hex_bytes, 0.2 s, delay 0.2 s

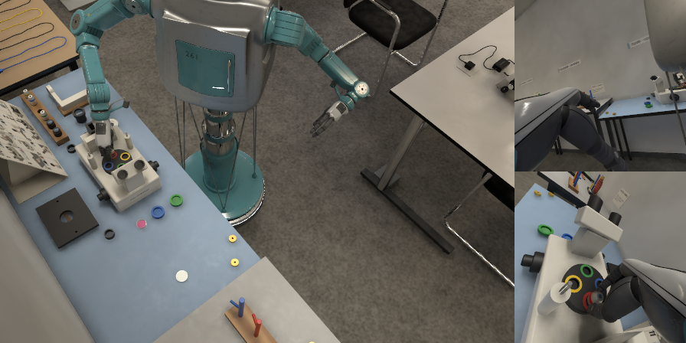R -454 1357 946, 1 100 0, 1 0 -100, 10, tips 14 29 125, 16 62 126, 7 45 69. L 295 1320 1065, -68 67 -28, 21 55 80, 96, tips 15 12 123, 21 -106 124, 4 -106 125. Base. Camera 1471, 5 84 54, 100 -6 0

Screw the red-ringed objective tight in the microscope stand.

800800800800800800D837958178008677E3801800800800800800800800800800000800800800800800800800800800800800800
